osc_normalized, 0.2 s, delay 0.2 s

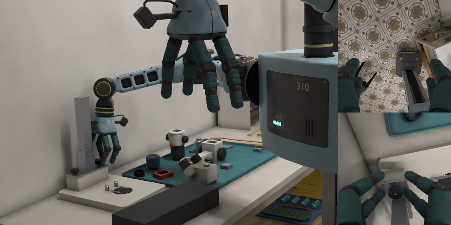R 316 -670 84, 14 4 -99, -27 96 0, 32, tips 18 -24 131, 19 24 131, -19 25 131, -19 -25 131. L 494 237 430, 0 0 -100, 0 -100 0, 112, tips 19 66 131, 19 -66 131, -19 -66 131, -19 66 131. Base. Camera 887 901 567, -45 -87 -20, -88 47 -5

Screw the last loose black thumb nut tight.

[0.000, 0.000, 0.000, 0.000, 0.000, 0.000, 0.43, 0.000, 0.000, 0.000, 0.000, 0.000, 0.000, 0.000, 0.000, 0.000, 0.000, 0.000, 0.000, 0.000, 0.000, 0.000, 0.000, 0.000, 0.000, -1.00, 0.000, 0.000, 0.000, 0.000, 0.000, 0.000, 0.000, 0.000, 0.000, 0.000, 0.000, 0.000, 0.000, 0.000, 0.000]
